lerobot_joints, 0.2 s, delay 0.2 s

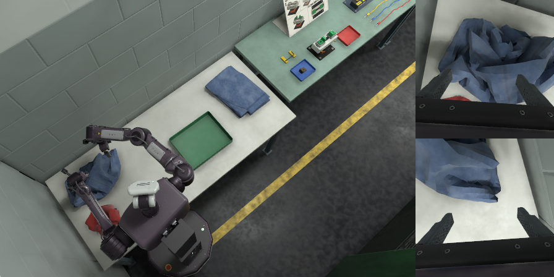R joints 90 3 -116 42 -72 19 70, 626 -91 206, 0 1 -100, 88 -47 -1, 110. L joints 18 1 -11 91 3 -93 10, 586 162 185, 27 1 -96, 4 -100 0, 110. Torso joints 873. Base. Camera -296 36 2206, 24 -27 -93, -74 -67 1
{"right_j1.pos": 90.0, "right_j2.pos": 2.7, "right_j3.pos": -115.6, "right_j4.pos": 41.6, "right_j5.pos": -72.0, "right_j6.pos": 19.1, "right_j7.pos": 70.3, "right_grip.pos": 100, "left_j1.pos": 17.9, "left_j2.pos": 0.5, "left_j3.pos": -10.9, "left_j4.pos": 90.8, "left_j5.pos": 3.0, "left_j6.pos": -92.5, "left_j7.pos": 9.9, "left_grip.pos": 100, "t1.pos": 872.8, "forward.pos": 0.0, "left.pos": 0.0, "turn_left.pos": 0.0}

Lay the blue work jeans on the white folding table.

{"right_j1.pos": 87.4, "right_j2.pos": -9.7, "right_j3.pos": -129.6, "right_j4.pos": 23.2, "right_j5.pos": -69.1, "right_j6.pos": 34.2, "right_j7.pos": 68.6, "right_grip.pos": 100, "left_j1.pos": 17.9, "left_j2.pos": 0.5, "left_j3.pos": -11.1, "left_j4.pos": 90.9, "left_j5.pos": 3.2, "left_j6.pos": -92.6, "left_j7.pos": 9.8, "left_grip.pos": 100, "t1.pos": 872.8, "forward.pos": -0.1, "left.pos": 0.0, "turn_left.pos": 0.0}
